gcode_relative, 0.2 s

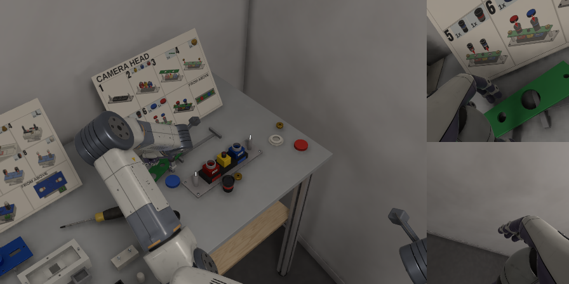R 519 42 274, 0 0 -100, 100 0 0, 96, tips 15 -12 123, 21 106 124, 4 106 125, -13 107 122, -28 104 102. L 112 748 22, 7 3 -100, 62 -78 2, 66, tips 15 -6 124, 24 -87 126, 6 -88 125, -10 -40 66, -22 -39 60. Base. Camera -17 -206 1097, 21 67 -72, 95 -30 0

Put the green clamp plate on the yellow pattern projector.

T2 G91 G1 X-0.2 Y-0.4 Z-1.9 A0.0 B0.0 C0.0 S66.5
